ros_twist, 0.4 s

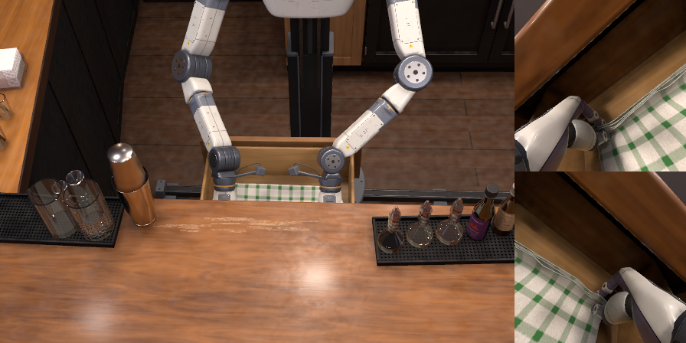R 645 -211 869, 11 0 -99, 99 0 11, 0, tips 15 36 125, 21 52 126, 2 49 127, -13 48 122, -27 48 109. L 643 53 869, 11 0 -99, -99 0 -11, 0, tips 16 -37 126, 22 -52 126, 4 -51 126, -13 -47 122, -27 -49 109. Base. Camera 1639 40 2453, -61 -10 -79, -7 100 -7

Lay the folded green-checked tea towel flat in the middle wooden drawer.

right_twist: {linear: {x: 0.006, y: -0.001, z: -0.005}, angular: {x: -0.01, y: -0.03, z: 0.01}}
right_gripper: {position: 0.000}
right_thumb: {thumb_x: 0.000, thumb_y: 0.000, thumb_z: 0.000}
right_index: {index_x: 0.000, index_y: 0.000, index_z: 0.000}
right_middle: {middle_x: 0.000, middle_y: 0.000, middle_z: 0.000}
right_ring: {ring_x: 0.000, ring_y: 0.000, ring_z: 0.000}
right_little: {little_x: 0.000, little_y: 0.000, little_z: 0.000}
left_twist: {linear: {x: 0.003, y: 0.001, z: -0.003}, angular: {x: 0.00, y: -0.02, z: 0.01}}
left_gripper: {position: 0.000}
left_thumb: {thumb_x: 0.000, thumb_y: 0.000, thumb_z: 0.000}
left_index: {index_x: 0.000, index_y: 0.000, index_z: 0.000}
left_middle: {middle_x: 0.000, middle_y: 0.000, middle_z: 0.000}
left_ring: {ring_x: 0.000, ring_y: 0.000, ring_z: 0.000}
left_little: {little_x: 0.000, little_y: 0.000, little_z: 0.000}
cmd_vel: {linear: {x: 0.000, y: 0.000}, angular: {z: 0.000}}
